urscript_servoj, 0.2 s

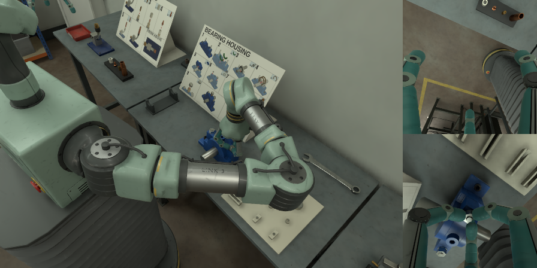R joints 82 60 -81 120 -131 114 30, 416 -294 83, 0 0 -100, -99 15 0, 13, tips 0 -16 133, 14 5 133, -10 9 132. L joints 154 71 -131 82 -135 148 -103, 379 555 324, 0 0 -100, 65 -76 0, 142, tips 0 82 147, 71 -41 147, -71 -41 147. Torso joints 362. Base. Camera -93 -565 792, 52 41 -75, 62 -78 0
servoj([1.4322, 1.0496, -1.4208, 2.0983, -2.2786, 1.9967, 0.5307]) # right
rq_move(231) # right
set_thumb([0.000, -0.016, 0.133]) # right
set_index([0.014, 0.005, 0.133]) # right
set_middle([-0.010, 0.009, 0.132]) # right
servoj([2.6824, 1.2378, -2.2854, 1.4227, -2.3605, 2.5869, -1.8020]) # left
rq_move(0) # left
set_thumb([0.000, 0.082, 0.147]) # left
set_index([0.071, -0.041, 0.147]) # left
set_middle([-0.071, -0.041, 0.147]) # left
set_torso([0.362])
set_base([0.000, 0.000, 0.0000])

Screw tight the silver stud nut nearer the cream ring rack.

servoj([1.4331, 1.0482, -1.4221, 2.0961, -2.2786, 1.9976, 0.5299]) # right
rq_move(255) # right
set_thumb([0.000, -0.002, 0.122]) # right
set_index([-0.008, 0.000, 0.118]) # right
set_middle([0.002, -0.009, 0.116]) # right
set_base([0.000, 0.000, 0.0002])
